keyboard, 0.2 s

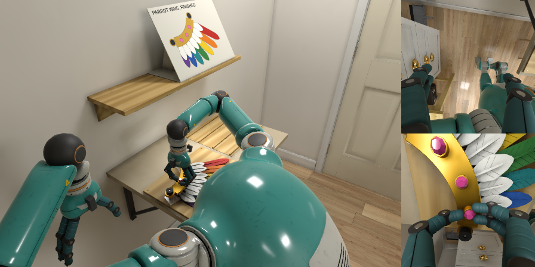R -90 723 804, -1 100 -2, 88 0 -47, 13, tips 0 -15 129, 12 14 130, -12 15 131. L -262 539 428, 0 100 0, 54 0 84, 126, tips 0 75 145, 12 -74 147, -12 -74 147. Base. Camera 774, -1 53 85, 100 2 0

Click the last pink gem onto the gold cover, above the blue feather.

R> f5 w1 x13
